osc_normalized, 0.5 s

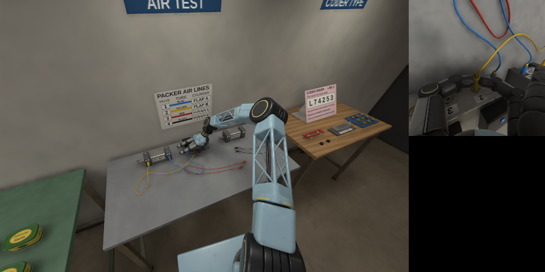R 840 48 46, 1 48 -88, -13 87 47, 6, tips 0 -17 157, 30 122 159, 0 12 159, -30 124 157. Base. Camera 21 181 916, 73 -19 -65, -26 -97 0

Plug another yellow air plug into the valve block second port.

[0.027, 0.001, 0.001, 0.000, 0.000, 0.000, 1.00, 0.000, 0.000, 0.000, 0.000, 0.000, 0.000, 0.000, 0.000, 0.000, 0.000, 0.000, 0.000, 0.000, 0.000, 0.000]
